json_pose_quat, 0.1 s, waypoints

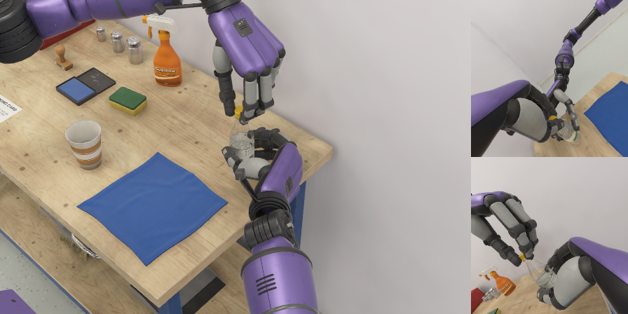R 862 -132 998, 19 94 -29, 98 -18 5, 51, tips 28 41 218, 36 119 219, 7 118 220, -21 115 212, -48 115 191. L 865 -125 1117, -1 -1 -100, 13 99 -1, 8, tips 50 -66 216, 42 -107 220, 10 -93 215, -18 -75 98, -39 -73 89. Camera -6 -927 2129, 51 49 -71, 68 -73 -1
{"right": {"position": [0.862, -0.132, 0.998], "rotation": [0.364, -0.610, -0.525, -0.469], "gripper": 0.051, "thumb": [0.028, 0.041, 0.218], "index": [0.036, 0.119, 0.219], "middle": [0.007, 0.118, 0.220], "ring": [-0.021, 0.115, 0.212], "little": [-0.048, 0.115, 0.191]}, "left": {"position": [0.865, -0.125, 1.117], "rotation": [0.003, -0.067, -0.998, 0.004], "gripper": 0.008, "thumb": [0.050, -0.066, 0.216], "index": [0.042, -0.107, 0.220], "middle": [0.010, -0.093, 0.215], "ring": [-0.018, -0.075, 0.098], "little": [-0.039, -0.073, 0.089]}}

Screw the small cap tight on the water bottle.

{"right": {"position": [0.862, -0.131, 0.997], "rotation": [0.368, -0.611, -0.528, -0.461], "gripper": 0.037, "thumb": [0.030, 0.087, 0.204], "index": [0.035, 0.096, 0.213], "middle": [0.007, 0.104, 0.215], "ring": [-0.021, 0.112, 0.211], "little": [-0.048, 0.116, 0.191]}, "left": {"position": [0.865, -0.123, 1.119], "rotation": [0.001, -0.050, -0.999, 0.001], "gripper": 0.012, "thumb": [0.033, -0.054, 0.217], "index": [0.041, -0.112, 0.219], "middle": [0.011, -0.112, 0.218], "ring": [-0.017, -0.069, 0.107], "little": [-0.038, -0.071, 0.097]}}
